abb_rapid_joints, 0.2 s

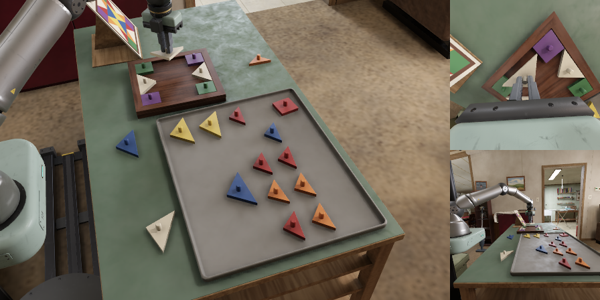R joints -39 60 12 53 -11 68 1, 533 487 88, 0 0 -100, 76 -66 0, 11. Torso joints 484. Base. Camera 395 -687 800, 18 68 -71, 95 -29 -5
MoveAbsJ [-39.5,59.8,11.8,53.3,-10.9,67.8,0.6], vmax, fine, tool0;
g_MoveTo 11.0;
Set_torso [484.2];
Set_base [0.0,0.0,0.0];

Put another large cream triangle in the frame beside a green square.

MoveAbsJ [-40.3,62.2,11.7,50.6,-11.1,68.0,0.6], vmax, fine, tool0;
g_MoveTo 0.0;
